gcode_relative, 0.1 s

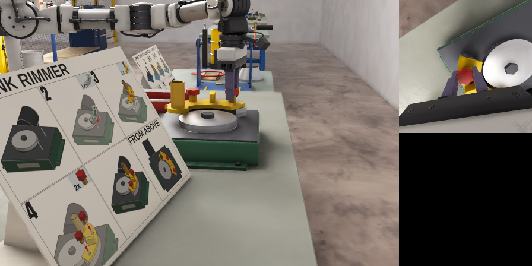R 870 -132 116, 0 0 -100, -22 -97 0, 32. Base. Camera 929 -1251 369, -12 94 -31, 99 13 -1

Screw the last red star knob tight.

G91 G1 X-0.1 Y0.0 Z0.0 A0.1 B-0.4 C-0.5 S45.8
